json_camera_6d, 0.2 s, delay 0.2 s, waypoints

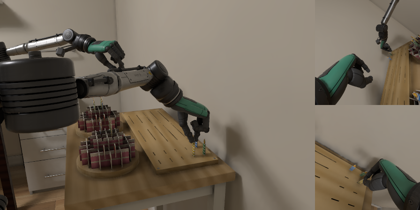R 104 92 737, 10 95 30, 97 -17 19, 0, tips 15 39 124, 17 51 125, 7 44 72, -10 41 64, -21 39 58. L -134 -127 930, 62 76 19, -64 34 69, 4, tips 15 -33 124, 16 -61 126, 6 -44 74, -10 -40 66, -21 -39 59. Base. Camera 355, -1 -96 -28
{"right": {"position": [0.104, 0.092, 0.737], "rotation": [-0.234, -0.270, 0.934, 0.967, -0.167, 0.194], "gripper": 0.000, "thumb": [0.015, 0.039, 0.124], "index": [0.017, 0.051, 0.125], "middle": [0.007, 0.044, 0.072], "ring": [-0.010, 0.041, 0.064], "little": [-0.021, 0.039, 0.058]}, "left": {"position": [-0.134, -0.127, 0.930], "rotation": [-0.463, 0.547, -0.697, -0.637, 0.341, 0.691], "gripper": 0.004, "thumb": [0.015, -0.033, 0.124], "index": [0.016, -0.061, 0.126], "middle": [0.006, -0.044, 0.074], "ring": [-0.010, -0.040, 0.066], "little": [-0.021, -0.039, 0.059]}, "base": [0.000, 0.000, 0.000]}

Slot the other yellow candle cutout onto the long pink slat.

{"right": {"position": [0.075, 0.042, 0.723], "rotation": [-0.232, -0.279, 0.932, 0.968, -0.159, 0.193], "gripper": 0.000, "thumb": [0.016, 0.052, 0.119], "index": [0.019, 0.039, 0.121], "middle": [0.007, 0.044, 0.067], "ring": [-0.010, 0.041, 0.059], "little": [-0.021, 0.039, 0.055]}, "left": {"position": [-0.134, -0.128, 0.930], "rotation": [-0.463, 0.547, -0.697, -0.637, 0.341, 0.691], "gripper": 0.005, "thumb": [0.015, -0.033, 0.124], "index": [0.016, -0.061, 0.125], "middle": [0.006, -0.044, 0.073], "ring": [-0.010, -0.040, 0.066], "little": [-0.021, -0.039, 0.059]}, "base": [0.000, -0.001, 0.000]}
